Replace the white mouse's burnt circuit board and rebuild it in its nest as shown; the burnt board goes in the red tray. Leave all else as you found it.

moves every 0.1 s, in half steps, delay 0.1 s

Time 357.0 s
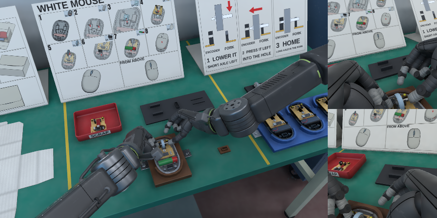C548 R501640352433570473469507595018t514518605i513559605m505536562r492534556l482533550e605587366 L492640345551581530531515406000t518463567i515464603m505463563r491466556l481467550e438595247

Li501508496
Li500508496
hold
hold
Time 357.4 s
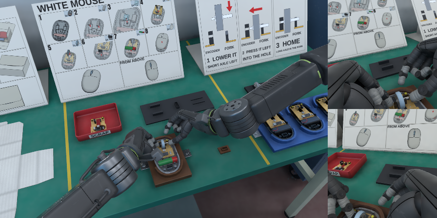C548 R501639351433570473469507595016t513519604i513559605m505536562r492534556l482533550e605587366 L492640345551581530532515406000t518463568i516462604m505463563r491466556l481467550e438595247

hold
R501498498
hold
R498498499
hold
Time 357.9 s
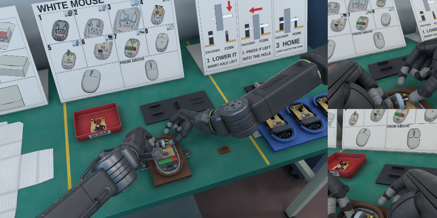C548 R501639352433570473469507595016t513519604i513559605m505536562r492534556l482533550e605587366 L492640345551581530531515406000t518463568i515463603m505463563r491466556l481467550e438595247

Li502508496
hold
hold
hold
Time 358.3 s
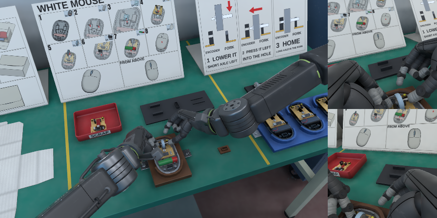C548 R501639352433570473469507595016t513519604i513559605m505536562r492534556l482533550e605587366 L492640345551580530531515406000t518463568i515463603m505463563r491466556l481467550e438595247

hold
R501498498 Li502509496
hold
R499498497 L505504496
R498498499 L507502497
hold
R498500499 L508502498i502508496
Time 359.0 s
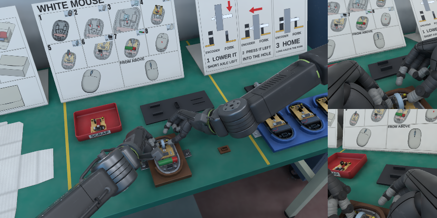C548 R500639352433570473469507595016t513519604i513559605m505536562r492534556l482533550e604587366 L492640345551581530531515406000t518463567i515463603m505463563r491466556l481467550e438595247

R499500497
R498500496t500501500 L509504497i501507496
R498500496 Li501506497
L512504496
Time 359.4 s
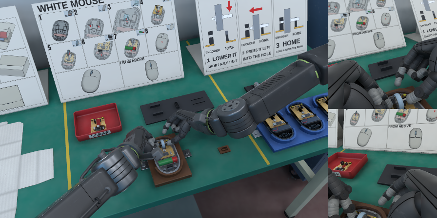C548 R500639351434570473469507595017t512519604i513559605m505536562r492534556l482533550e604587366 L492640345551581530532515406000t518463568i516463603m505463563r491466556l481467550e438595247

R498502499t502502501 Li500509496
R496502499 L510506500i502508496
L513506499
R495502497
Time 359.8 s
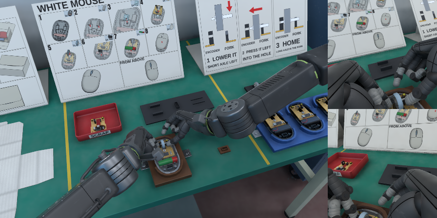C548 R499639351434570473469508595018t512518605i513559605m505536562r492534556l482533550e603587366 L492640345551581530532515406000t518463568i515463604m505463563r491466556l481467550e438595247

R495502497t503504500 Li501507497
R494502498 L514504500i501507496
R493504500t504504499 L516504501i502508496
Rt504505499
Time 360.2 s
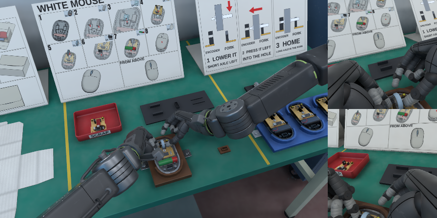C548 R499639351434570473469508595018t511518605i513559605m505536562r492534556l482533550e603587366 L492640345551581530532515406000t518463568i515462604m505463563r491466556l481467550e438595247

R494504498t504506499 L517506500
Rt504508499
L517506500i502509496
Rt504509499
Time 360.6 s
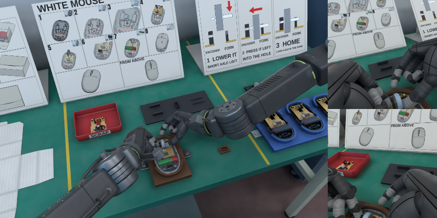C548 R498640351434570472469508595019t512516605i513559605m505536562r492534556l482533550e602587366 L492640345551581530532515406000t518463568i515462604m505463563r491466556l481467550e438596248

Rt503510499 Li502510495
hold
Rt503511498
Rt503512498
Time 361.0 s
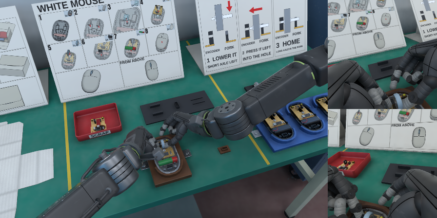C548 R498640350434570472469508595019t513516605i513559605m505536562r492534556l482533550e602587366 L492640345551581530532515406000t518463568i515463603m505463563r491466556l481467550e438596248

hold
Rt503512498
Rt503513498
R504498501500500500500
Rt502514498
hold
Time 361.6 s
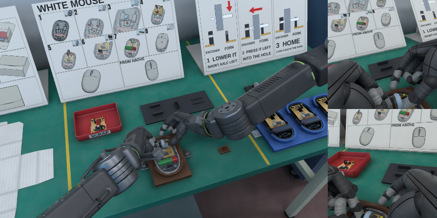C548 R498640350434570472469508595018t513517605i513560605m505536562r492534556l482533550e602587366 L492640345551581530532515406000t518463568i515463603m505463563r491466556l481467550e438596248

Rt502513497
Ri500498500
Rt501509498i500502500
R502500504t501506498i500504500
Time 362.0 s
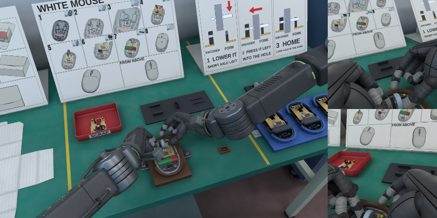C548 R498640350434570472468508595017t513519605i513561605m505536562r492534556l482533550e602587366 L492640346551581530532515406000t518463568i515463603m505463563r491466556l481467550e438596248

Rt501505499i500505500
Rt501504499i500503500
Rt501504499i500501500
Rt500503499
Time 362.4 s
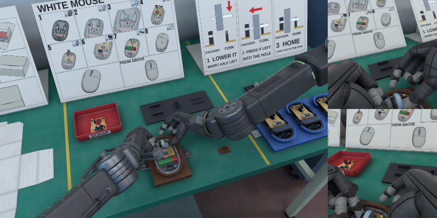C548 R498640350434570472469508595020t514518604i513565606m505536563r492534556l482533550e602587366 L492640346551581530532515406000t518463568i515463603m505463563r491466556l481467550e438596248

Rt500503499
Rt500502500 L516506499
Rt500502500
R504498505t499501500 L513506499
R504498505502502501500t499501500 L511506498
R507498505t499501500 L509506497
R509500504t499501500 L508504496
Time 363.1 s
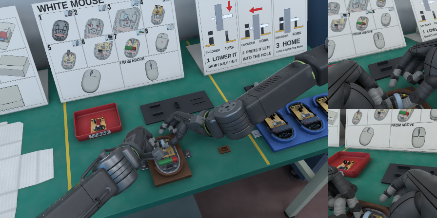C548 R498640351434570473469508595023t514515604i513565606m505536563r492534556l482533550e602587366 L492640346551581530532515406000t518463568i515463603m505463563r491466556l481467550e438596248

R512498504
R513498502t498502500
R513496502
R513496502
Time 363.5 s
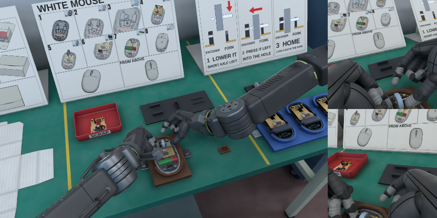C548 R500640351433570473470507595024t513514605i513565606m505536563r492534556l482533550e604587366 L492640346551581530531515406000t518463568i515463603m505463563r491466556l481467550e438595247

R513496502t498500500
R512498501t499499500
R508498503t500498500
R505498503t501498500
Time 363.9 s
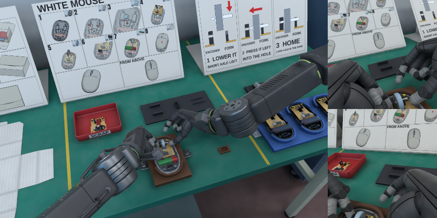C548 R501639352433570473470507595023t512516604i513565606m505536563r492534556l482533550e605587366 L492640346551581530531515406000t518463568i515463603m505463563r491466556l481467550e438595247

R503498507
R503498507
hold
hold
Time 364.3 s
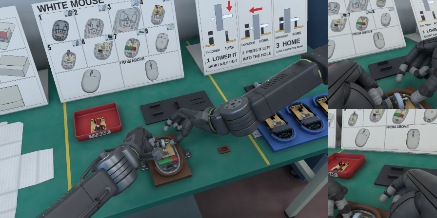C548 R501639353433570473470507595024t512514605i513565606m505536563r492534556l482533550e606587366 L492640346551580530532515406000t518463568i515463603m505463563r491466556l481467550e438595247

hold
L507504497
L506502499
R503500499 L504500501
hold
L503498499
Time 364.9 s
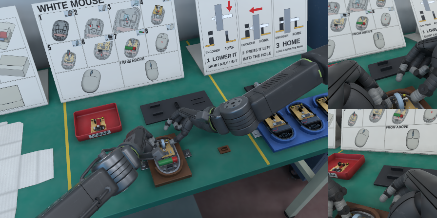C548 R501639353433570473469507595025t512514605i513565606m505536563r492534556l482533550e606587366 L492640346551581530531515406000t518463568i515464603m505463563r491466556l481467550e438595247

L501496498i502508496
hold
L499496497
L498496496
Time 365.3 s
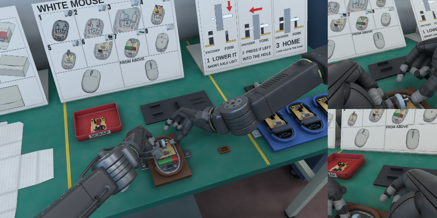C548 R502639353433570473469507595025t512514605i513565606m505536563r492534556l482533550e606587366 L492640346551581530531515406000t518463568i515465602m505463563r491466556l481467550e438595247

L498496496
L498496496i501504498
L498496496
L499498494i501503498
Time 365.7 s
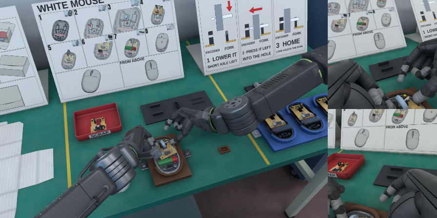C548 R502639353433570473469507595025t513514605i513565606m505536563r492534556l482533550e606587366 L491640346551581530531515406000t518463567i516468601m505463563r491466556l481467550e438595247

L500500493
L500500493i499496502
L500500493i498492504
L502500494i498491504
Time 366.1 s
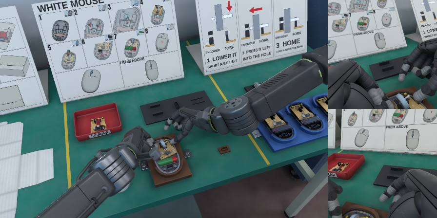C548 R502639353433570473469507595025t513514605i513565606m505536563r492534556l482533550e606587366 L491639345551581529531514406000t518463567i516469600m505463563r491466556l481467550e438594246

hold
Li500498501
Li500500501
Li500499500
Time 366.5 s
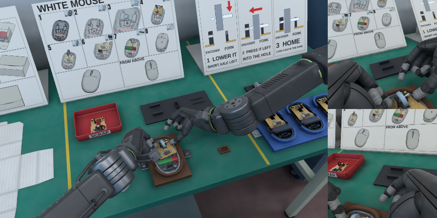C548 R502639353433570473469507595025t513514605i513565606m505536563r492534556l482533550e606587366 L491640344551581529531514406000t518463568i515461604m505463563r491466556l481467550e437594245

hold
hold
hold
Li500499500
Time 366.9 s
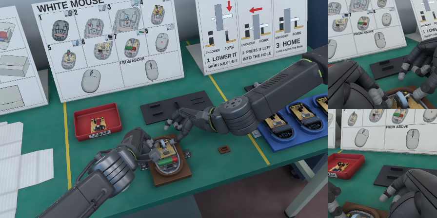C548 R502639353433570473469507595025t513514605i513565606m505536563r492534556l482533550e606587366 L491640344551581529531514406000t518463567i515462604m505463563r491466556l481467550e437594245

hold
Li500499500
Li500499500
hold
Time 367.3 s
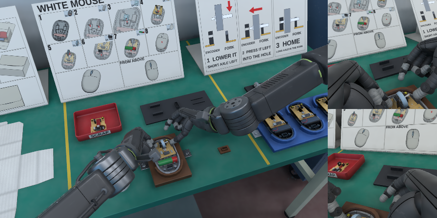C548 R502639353433570473469507595025t513514605i513565606m505536563r492534556l482533550e606587366 L491640344551581529531514406000t518463567i515462604m505463563r491466556l481467550e437594245

Li499497501
hold
L502498497i500499501
L503498492i500499500
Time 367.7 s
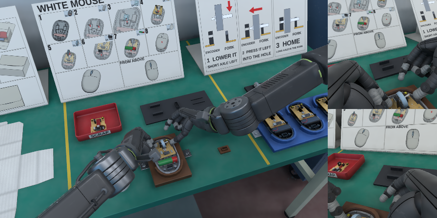C548 R502639353433570473469507595025t513514605i513565606m505536563r492534556l482533550e606587366 L491640344551581529531514406000t518463567i515461604m505463563r491466556l481467550e437594245

L505496489i500499500
L506496487
L506496487
L507498490
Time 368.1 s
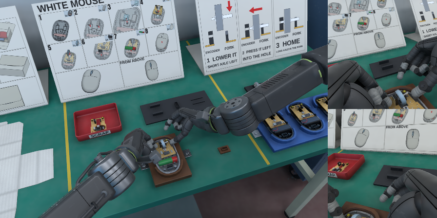C548 R502639353433570473469507595025t513514605i513565606m505536563r492534556l482533550e606587366 L491639343551581529531514406000t518463568i515460604m505463563r491466556l481467550e437594244

L507498490
L506498492
L507498493
L508498498
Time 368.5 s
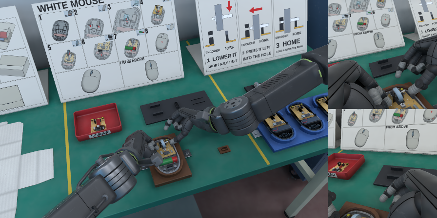C548 R502639353433570473469507595025t513514605i513565606m505536563r492534556l482533550e606587366 L492639341551581530531515406000t518463568i515460604m505463563r491466556l481467550e437594243

L509500501
L511500502
hold
hold
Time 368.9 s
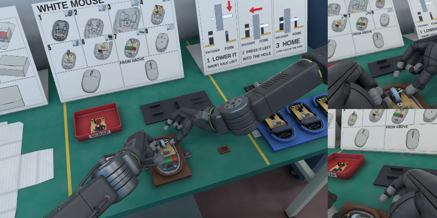C548 R502639353433570473469507595025t513514605i513565606m505536563r492534556l482533550e606587366 L493639341551581529531514406000t518463568i515460604m505463563r491466556l481467550e437595244

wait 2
L503498499
L503500502
hold
L503500502
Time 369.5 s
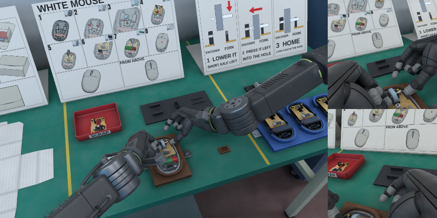C548 R502639353433570473469507595025t513514605i513565606m505536563r492534556l482533550e606587366 L494639342551581529531514406000t518463568i515460604m505463563r491466556l481467550e438595244

L502498501
hold
L502498501
L502498501
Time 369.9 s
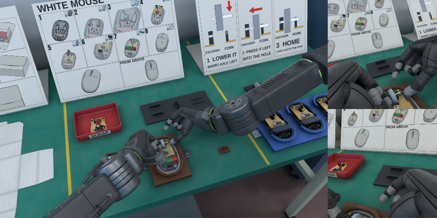C548 R502639353433570473469507595025t513514605i513565606m505536563r492534556l482533550e606587366 L494639342551581529531514406000t518463568i515460604m505463563r491466556l481467550e438595245

Li499497501
L500498500
L500498500i500501500
Li500499501
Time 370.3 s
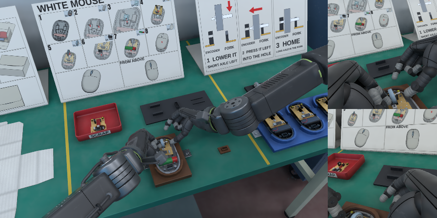C548 R502639353433570473469507595025t513514605i513565606m505536563r492534556l482533550e606587366 L494639342551581529531514406000t518463568i514458605m505463563r491466556l481467550e438595245

Li500502500
hold
hold
hold
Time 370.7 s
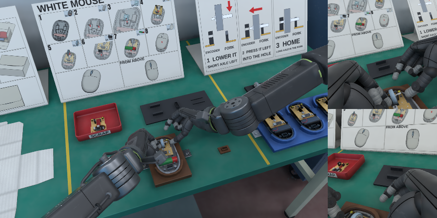C548 R502639353433570473469507595025t513514605i513565606m505536563r492534556l482533550e606587366 L494639342551581529531514406000t518463568i514460605m505463563r491466556l481467550e438595245

hold
L499500497
L498500496
L496500495
L498500496
L499502497
